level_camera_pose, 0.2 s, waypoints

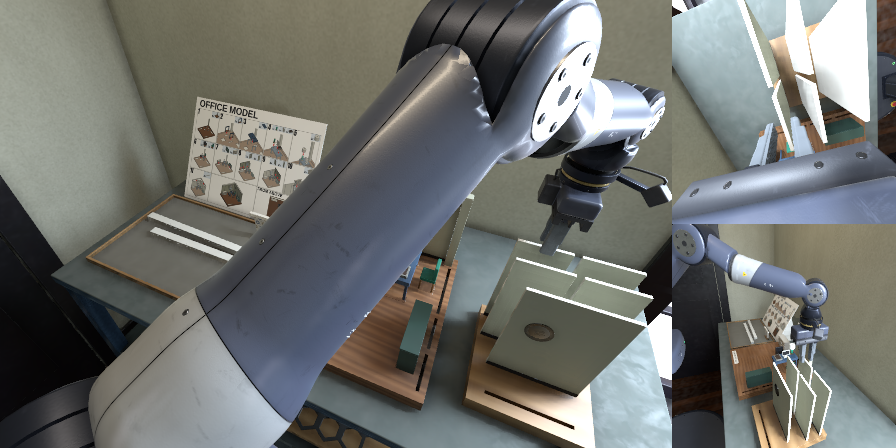R 360 404 433, 0 100 0, -42 0 -91, 22. Base. Camera 660, 1 65 76, 100 -1 0
R590601358500600500458500409022 B500500500

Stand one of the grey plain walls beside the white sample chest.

R590607358500600500458500409022
